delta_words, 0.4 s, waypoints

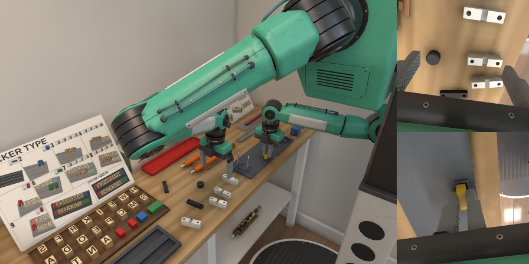R 266 657 952, 0 100 3, 74 2 -67, 11. L 37 602 792, 0 100 1, 74 0 -67, 110. Base. Camera 694, -2 49 87, 100 5 0

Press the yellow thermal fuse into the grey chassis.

R left 2 down 13 tipnear 1 close 11 L left 1 near 1 tipaway 0 B500500500
